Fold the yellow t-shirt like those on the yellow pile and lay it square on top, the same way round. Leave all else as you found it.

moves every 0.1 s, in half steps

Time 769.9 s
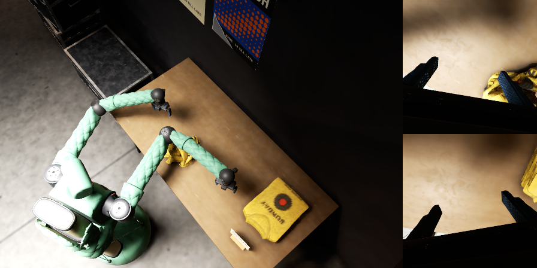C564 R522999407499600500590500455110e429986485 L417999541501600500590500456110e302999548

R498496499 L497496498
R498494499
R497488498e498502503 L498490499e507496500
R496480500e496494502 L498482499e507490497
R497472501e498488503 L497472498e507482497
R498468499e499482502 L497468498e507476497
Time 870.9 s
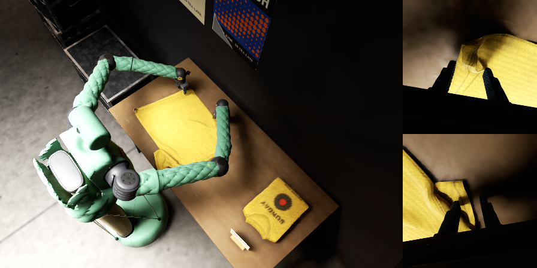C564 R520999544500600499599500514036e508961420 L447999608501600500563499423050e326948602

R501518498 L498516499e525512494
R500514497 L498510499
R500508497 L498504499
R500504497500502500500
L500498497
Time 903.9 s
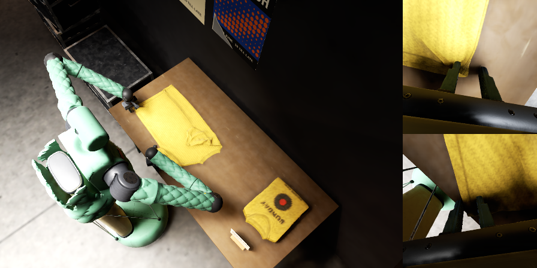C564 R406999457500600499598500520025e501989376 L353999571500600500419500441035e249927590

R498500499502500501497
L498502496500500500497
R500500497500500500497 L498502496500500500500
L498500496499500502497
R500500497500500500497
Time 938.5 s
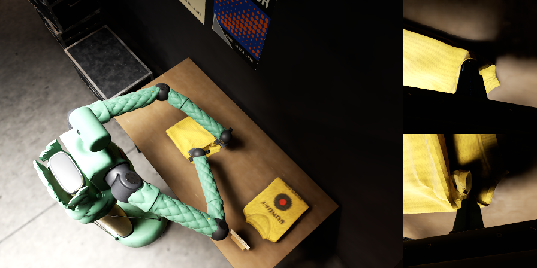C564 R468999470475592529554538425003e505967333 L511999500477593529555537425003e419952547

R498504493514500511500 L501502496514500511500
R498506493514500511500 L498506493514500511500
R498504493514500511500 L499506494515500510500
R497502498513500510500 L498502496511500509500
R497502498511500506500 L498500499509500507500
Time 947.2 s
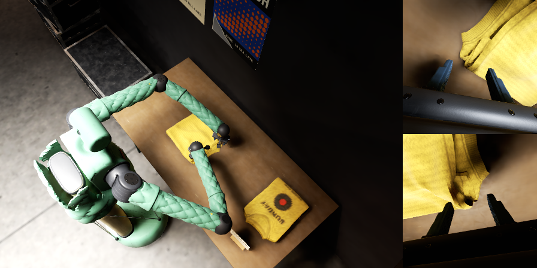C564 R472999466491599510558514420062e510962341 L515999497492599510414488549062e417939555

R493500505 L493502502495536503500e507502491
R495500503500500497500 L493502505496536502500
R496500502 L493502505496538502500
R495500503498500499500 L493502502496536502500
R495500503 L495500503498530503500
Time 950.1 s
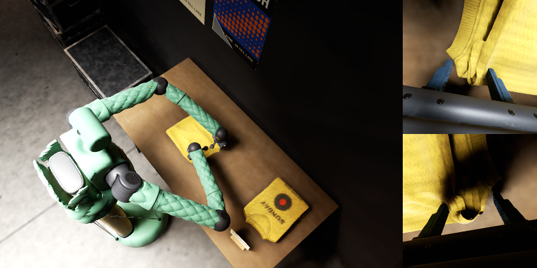C564 R470999469493599508558511420082e508970346 L513999497493599509442489580062e416945554

hold
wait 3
R501502496500500500480 L497500500
R505506494 L498504499
R507508491 L498506499
R505508491 L498506499
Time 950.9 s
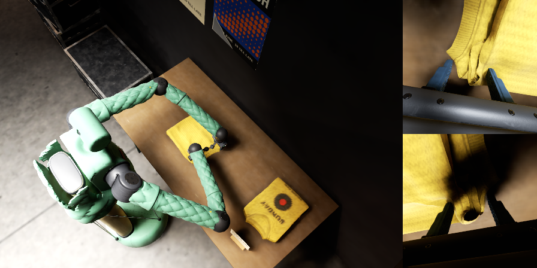C564 R471999468492599509558512420062e508969345 L513999497493599509442488580062e416946553

R501506493
hold
hold
hold
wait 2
R496502502502500501490 L492500507502500501490
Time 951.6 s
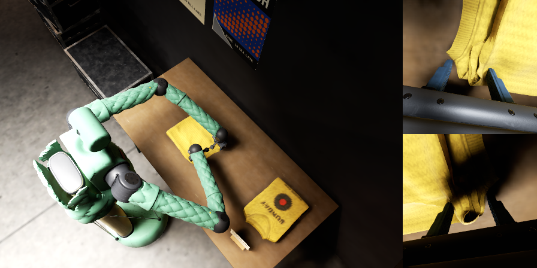C564 R471999468492599509558512420062e508969344 L513999497492599509442488580062e417946553

R492502507503500502490 L488500511505500504490
R492504507503500502490 L490500510503498502490
R495504503502500501494 L493502505500498500490
L496500505500500500500
L496500502
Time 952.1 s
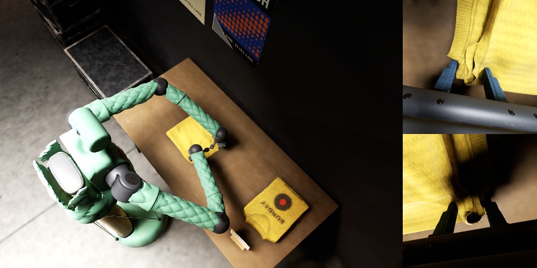C564 R471999469491599511558515420047e507970343 L512999498491599511442485580047e417946553

hold
hold
hold
R494502501500498500504 L497500500500500500504
R493502502502498501490 L496500505502500501490
R491502508505500504490 L491500511505500504490
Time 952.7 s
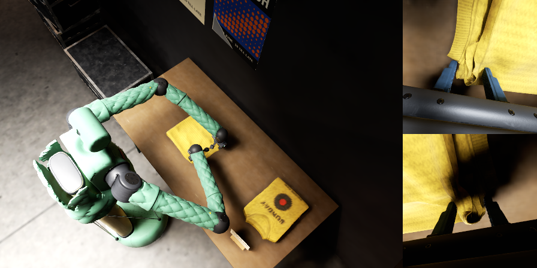C564 R471999469490599512558516420051e507970343 L512999498490599512442484580044e417946553

R490504510506500505490 L490500513506500505490
R492504507505500504490
R495504503502500501490
R495504503502500501490 L496500502501498498497
hold
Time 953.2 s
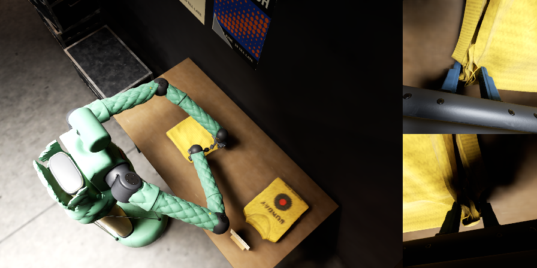C564 R470999470488598515558519421033e507970343 L511999499488598515442481579033e418945552

L498500503500500500500
hold
hold
hold
R492502507506500505490e500498500 L492500507506500505490
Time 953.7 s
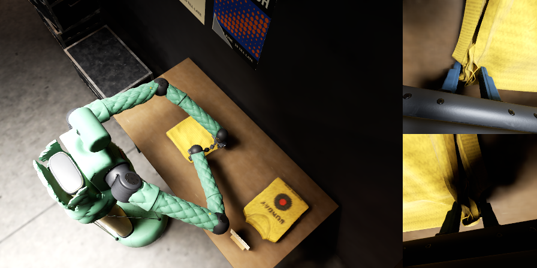C564 R470999470487598515558520421033e507970342 L511999499487598515442480579033e418945552

R490502510511500509500 L491500511511500509500
R493502505509500507497 L494500508509500507500
L495500503503500502497
R495502503
hold
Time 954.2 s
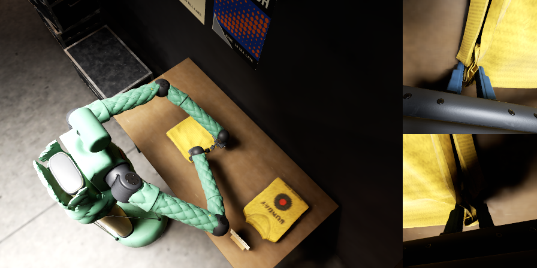C564 R469999471483596521556527422023e506969340 L511999500483596520443473578022e420944550

hold
hold
hold
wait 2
R492502504500500500490 L493500505503500500490
R491500508502500501490 L491500508503500500490
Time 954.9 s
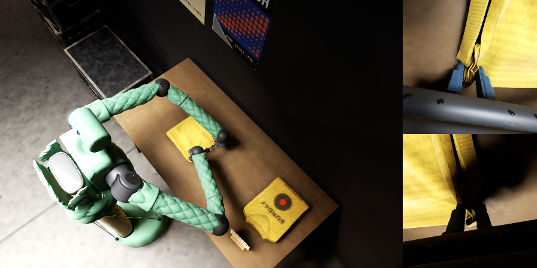C564 R469999472483596521556527422017e506970341 L510999501483596521444473578019e420944550

R491500508502498501491 L491500508502500501490
R492502504500498500492 L493502505500500500492
R494504501500500500493 L496504502500500500493
R496506499500500500494 L497504500500500500494
R497506498500500500495 L497504500500500500494
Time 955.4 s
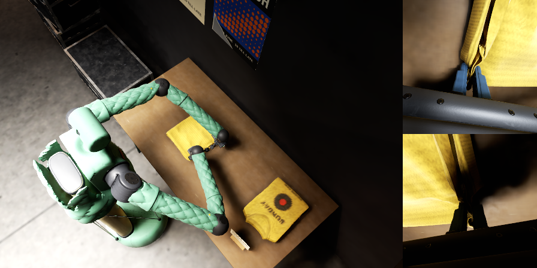C564 R468999473482596522556528423011e506970341 L510999502482596522444472578011e420944550

R497506498497500500495 L496504502500500500494
R496506499497500500495
hold
hold
R497506498
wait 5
R494498501 L494498501
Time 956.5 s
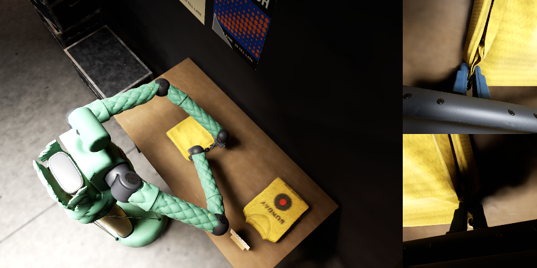C564 R468999473481596522556529422010e506970341 L510999502482596522444471578010e420943550

R493488502500500500500 L493488502500500500500
R492476504502500501500 L492476504502500501500
R489464504503500502500 L491464505503500502500e508482496
R488458506505500504500 L491456505505500504500e509478495
R488458506505498504500 L492454507505498504500e511478493
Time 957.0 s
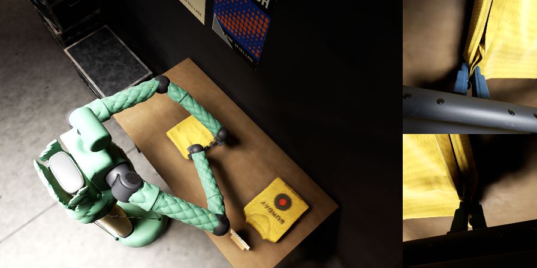C564 R467999474479595524555532423009e507968340 L509999503480595525445468577009e420938552

R491460505505498504500 L491458505505498504500
R494460508505500504500 L494456508505500504500
R494460508505500504500 L492458507505500504500
R492464507505500504500 L492460507505500504500
R493470505 L492466507505500504500
